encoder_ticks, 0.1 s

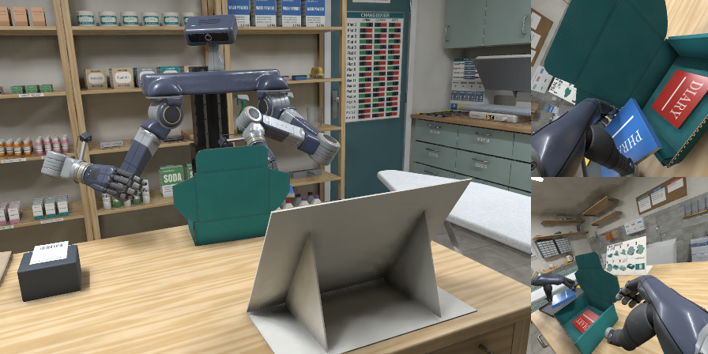R joints 76 43 -33 77 102 -102 -11, 422 -362 1034, -3 86 -51, 95 19 26, 50, tips 15 14 124, 21 79 126, 4 79 126, -12 80 122, -28 81 110. L joints 13 64 -73 109 25 -106 48, 456 15 983, 11 25 -96, -94 33 -3, 92, tips 14 5 125, 22 -101 126, 4 -101 126, -12 -96 122, -27 -98 106. Torso joints 577. Base. Camera 1656 -461 1347, -90 36 -25, 38 93 -3
2914,2532,1674,2930,3213,891,1920,50,15,14,124,21,79,126,4,79,126,-12,80,122,-28,81,110,2195,2771,1218,3290,2335,842,2596,92,14,5,125,22,-101,126,4,-101,126,-12,-96,122,-27,-98,106,577,0,0,2048

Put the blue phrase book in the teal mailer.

2915,2531,1674,2930,3213,891,1920,50,15,14,124,21,79,126,4,79,126,-12,80,122,-28,82,109,2048,2792,1241,3180,2303,771,2709,76,15,-15,128,21,-89,128,4,-94,126,-12,-96,122,-27,-97,106,578,0,0,2048
